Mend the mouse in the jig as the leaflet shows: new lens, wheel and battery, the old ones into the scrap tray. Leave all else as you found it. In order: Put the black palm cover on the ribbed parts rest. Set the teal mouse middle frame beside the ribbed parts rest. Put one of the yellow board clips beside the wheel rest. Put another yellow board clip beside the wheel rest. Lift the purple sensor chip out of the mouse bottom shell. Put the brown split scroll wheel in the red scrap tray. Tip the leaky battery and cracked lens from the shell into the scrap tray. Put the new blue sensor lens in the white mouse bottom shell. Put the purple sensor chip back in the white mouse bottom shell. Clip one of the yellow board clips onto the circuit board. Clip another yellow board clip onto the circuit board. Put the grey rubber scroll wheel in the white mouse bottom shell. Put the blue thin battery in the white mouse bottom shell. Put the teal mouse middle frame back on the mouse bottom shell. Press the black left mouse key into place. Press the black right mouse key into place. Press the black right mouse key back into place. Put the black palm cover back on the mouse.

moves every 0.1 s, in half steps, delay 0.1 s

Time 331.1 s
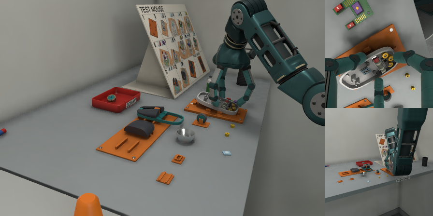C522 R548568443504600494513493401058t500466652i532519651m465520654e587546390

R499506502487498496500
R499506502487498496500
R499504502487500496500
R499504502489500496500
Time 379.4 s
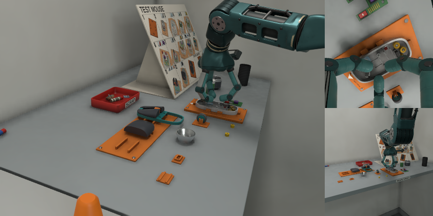C522 R541571445512599495514493401023t500480636i517510637m483510636e586508388

R497496508504500508500i504502500
R499496510503500509500
R499496510503502509500
R499498510505500510500
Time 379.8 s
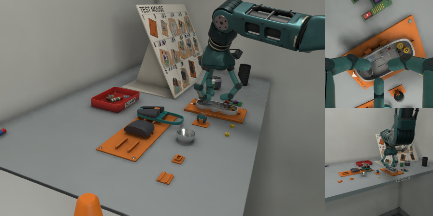C522 R540570446507600497515496401033t500475636i522512637m478513636e588509387

R497500509503500509500
R497502509502500507500
R497500508503500505500
hold
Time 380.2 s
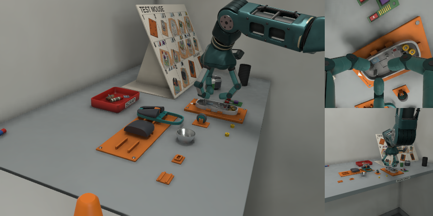C522 R539570449500600499514499401034t500475636i522513637m478513636e590509387

R500500500
hold
hold
R500498500500506500500
R500494500502514501500
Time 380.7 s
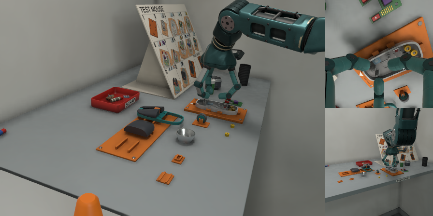C522 R539570449499600500514500401034t500475636i522513637m478513636e590510386

R499492502506524502500
R500492500508532503500
R500492500507534504500
R500492500505534504500
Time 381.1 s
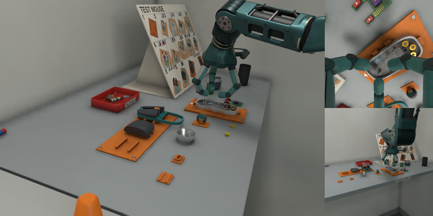C522 R539568449498600504494504400034t500475636i522513637m478513636e589509386

R499494502506534502500
R497494501506534502500
R497494501507534504500
R500496500507534504500
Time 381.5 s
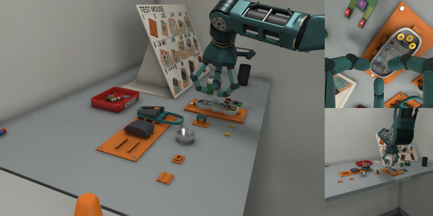C522 R539567450497599509469508405034t500475636i522513637m478513636e587509386

R500496500506534502500
R497496501506534502500
R497498501505534504500
R499498502505534504500
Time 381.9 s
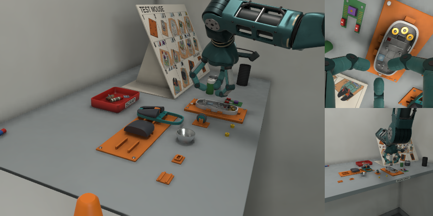C522 R539566450497599515445511417034t500475636i522513637m478513636e584508387

R499498502506534502500
R499498502508534503500
R499498502508534503500
R497498503505534504500
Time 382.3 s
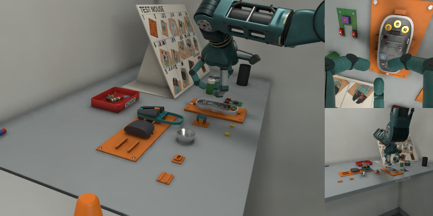C522 R539565451499598521425513435034t500475636i522513637m478513636e580506389

R497500503505534504500
R499500504505534504500
R499500502506534502500
R499500504506530502500
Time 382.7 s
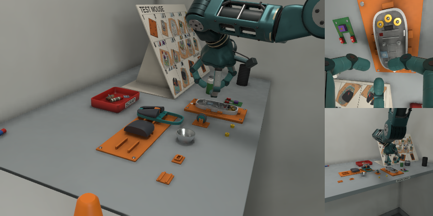C522 R538565452502597525411513457034t500475636i522513637m478513636e576504392

R499500502504518501500
hold
hold
R500500500500500500500t500493504i498499501m502499501
Rm497502502
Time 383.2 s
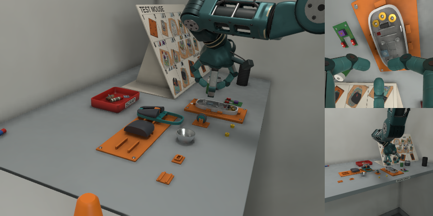C522 R538565452505596527406514468034t500475636i522513637m478513636e573503394

Rt500493504m496502502
Rt500493503i498499501m496502502
Rt500493503i498499501m496502502
Rt500493503m496502502
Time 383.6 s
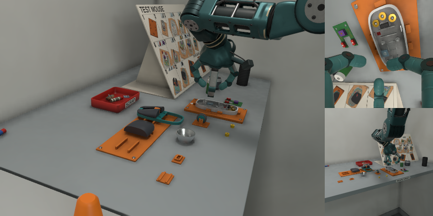C522 R538565452505596527406514468040t500466641i520511638m475514638e573502394

Rt500492503i498499501m496502502
Rt500492502m496502501
Rt500492502i498499501m496502502
Rt500492502i498499501m496502502
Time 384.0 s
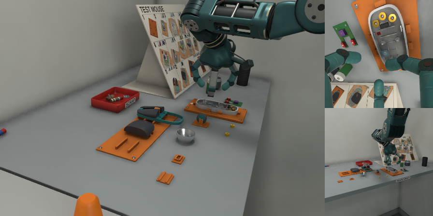C522 R538565452505596527406514468048t500457645i518510639m471517640e573502394

Rt500492501m496502501
Rt500493501i498499500m496502501
Rt500496501i498499500m496502501
Rt500498502i498499501m496502501
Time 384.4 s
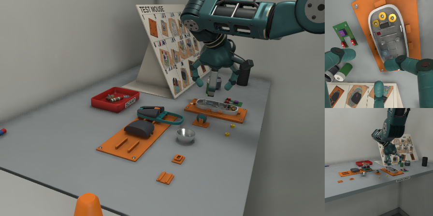C522 R538565452505596527406514468057t500447647i516509640m467519642e573502394

Ri498499501m496502501
Rt500499502m497502501
Rt500499502i498499501
Rt500498502m498501501
